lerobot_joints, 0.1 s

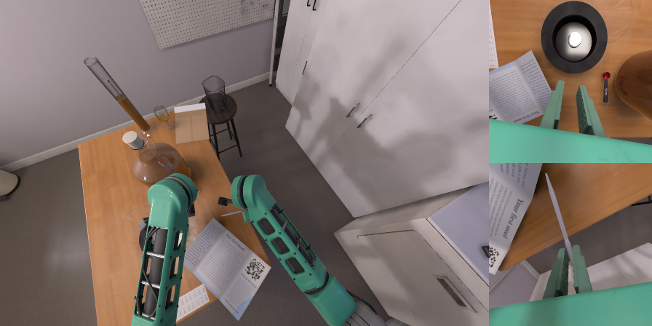R joints -26 -26 60 69 134 129 69, 384 -50 1006, 0 1 -100, 100 2 0, 10. L joints -17 -38 80 63 106 147 45, 382 179 1072, -4 26 -97, 100 5 -3, 23. Torso joints 477. Base. Head -12 64. Camera 260 -13 1678, 43 -9 -90, -21 -98 0
{"right_j1.pos": -25.6, "right_j2.pos": -26.1, "right_j3.pos": 59.9, "right_j4.pos": 69.1, "right_j5.pos": 134.1, "right_j6.pos": 128.6, "right_j7.pos": 68.7, "right_grip.pos": 9, "left_j1.pos": -16.8, "left_j2.pos": -37.7, "left_j3.pos": 80.4, "left_j4.pos": 63.3, "left_j5.pos": 106.3, "left_j6.pos": 146.8, "left_j7.pos": 45.4, "left_grip.pos": 22, "t1.pos": 476.6, "forward.pos": 0.0, "left.pos": 0.0, "turn_left.pos": 0.0, "pan.pos": -12.1, "tilt.pos": 64.1}

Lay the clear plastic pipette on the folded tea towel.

{"right_j1.pos": -22.1, "right_j2.pos": -32.8, "right_j3.pos": 65.8, "right_j4.pos": 72.9, "right_j5.pos": 130.3, "right_j6.pos": 134.2, "right_j7.pos": 61.5, "right_grip.pos": 7, "left_j1.pos": -22.6, "left_j2.pos": -23.0, "left_j3.pos": 75.8, "left_j4.pos": 49.0, "left_j5.pos": 98.2, "left_j6.pos": 149.2, "left_j7.pos": 51.3, "left_grip.pos": 22, "t1.pos": 481.6, "forward.pos": 0.0, "left.pos": 0.0, "turn_left.pos": 0.0, "pan.pos": -12.0, "tilt.pos": 64.1}
